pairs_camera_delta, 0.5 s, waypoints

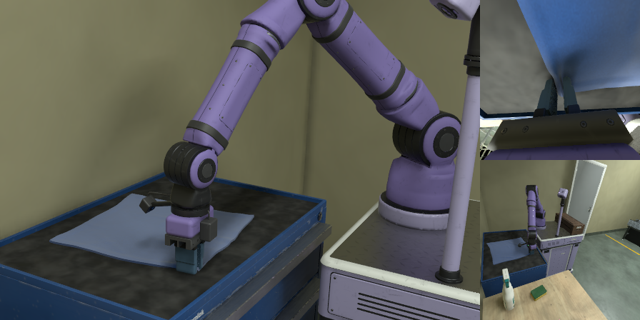R -93 191 1158, -3 96 28, 38 -24 89, 14. Camera 1481, 4 -96 -28

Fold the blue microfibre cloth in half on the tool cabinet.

position x=+2 y=+1 z=+4 rotation rx=+0.1 ry=+0.0 rz=+0.0 grip=-10
